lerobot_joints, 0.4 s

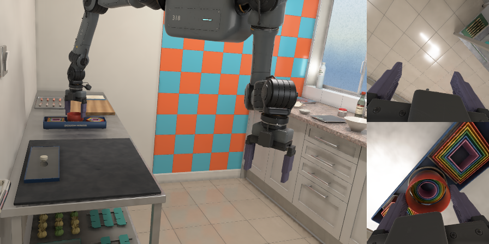R joints 13 88 -100 74 -3 14 70, 64 -704 69, 1 0 -100, 34 -94 1, 80. L joints -16 -4 29 122 14 -107 -43, 274 420 190, 0 0 -100, 0 -100 0, 94. Torso joints 667. Base. Camera 1080 726 524, -78 -57 -26, -61 79 9
{"right_j1.pos": 13.1, "right_j2.pos": 88.4, "right_j3.pos": -99.7, "right_j4.pos": 74.1, "right_j5.pos": -2.8, "right_j6.pos": 14.2, "right_j7.pos": 69.6, "right_grip.pos": 85, "left_j1.pos": -16.0, "left_j2.pos": -4.5, "left_j3.pos": 29.4, "left_j4.pos": 122.5, "left_j5.pos": 13.9, "left_j6.pos": -106.9, "left_j7.pos": -42.7, "left_grip.pos": 100, "t1.pos": 667.1, "forward.pos": 0.0, "left.pos": 0.0, "turn_left.pos": 0.0}

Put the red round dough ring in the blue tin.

{"right_j1.pos": 12.6, "right_j2.pos": 86.4, "right_j3.pos": -99.9, "right_j4.pos": 71.9, "right_j5.pos": -2.0, "right_j6.pos": 14.5, "right_j7.pos": 70.2, "right_grip.pos": 82, "left_j1.pos": -16.0, "left_j2.pos": -4.5, "left_j3.pos": 29.4, "left_j4.pos": 122.5, "left_j5.pos": 13.9, "left_j6.pos": -106.9, "left_j7.pos": -42.7, "left_grip.pos": 100, "t1.pos": 667.1, "forward.pos": 0.0, "left.pos": 0.0, "turn_left.pos": 0.0}
